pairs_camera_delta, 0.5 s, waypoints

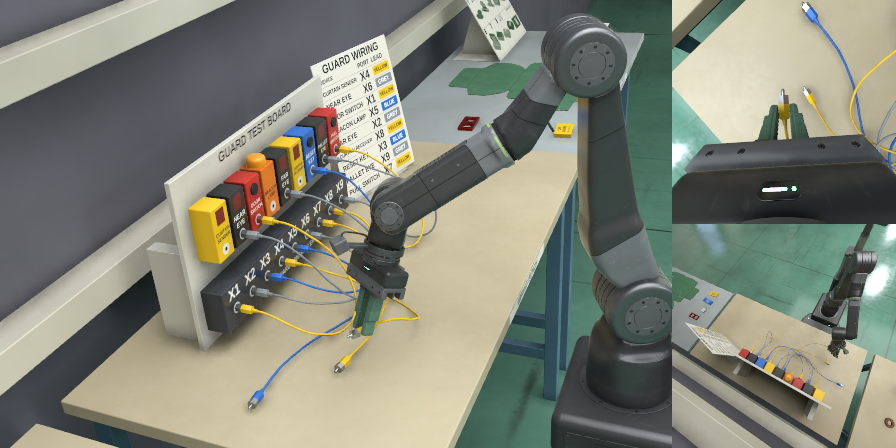R 48 174 1387, -22 94 27, -51 -35 78, 15. Base. Camera 914, -10 -88 -46

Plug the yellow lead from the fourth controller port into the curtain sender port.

position x=-104 y=-106 z=+24 rotation rx=+3.4 ry=+28.9 rz=+15.1 grip=-15 | base forward=+0 left=+0 turn_left=+0.0
